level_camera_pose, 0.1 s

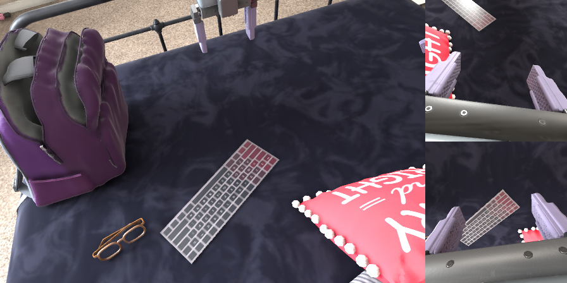R -20 394 517, 0 100 0, 97 0 26, 94. L 382 433 430, -82 57 3, 8 7 99, 94. Camera 692, -11 83 54, 99 13 0
R495599379500600500597500526094 L595608358418557503508507599094

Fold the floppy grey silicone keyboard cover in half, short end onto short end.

R495598379 L595607358
